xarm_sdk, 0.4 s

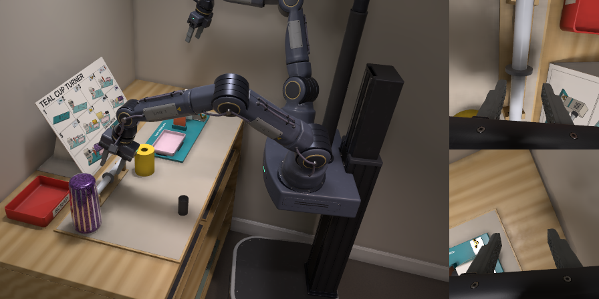R 518 -443 301, 30 -16 -94, -47 -88 0, 60. L 683 227 80, 34 -6 -94, 92 -16 35, 46. Base. Camera 313 1292 892, 1 -84 -55, -99 -7 9
right.set_servo_cartesian([517.8, -443.4, 301.5, -180.0, -19.8, -27.9])
right.set_gripper_position(466)
left.set_servo_cartesian([683.1, 227.0, 79.8, 159.7, 0.2, 80.3])
left.set_gripper_position(353)
base.move(0.0, 0.0, 0.0)

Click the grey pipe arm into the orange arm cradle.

right.set_servo_cartesian([517.9, -443.4, 301.5, -180.0, -19.8, -27.9])
left.set_servo_cartesian([687.7, 227.0, 43.0, 159.9, -0.3, 80.2])
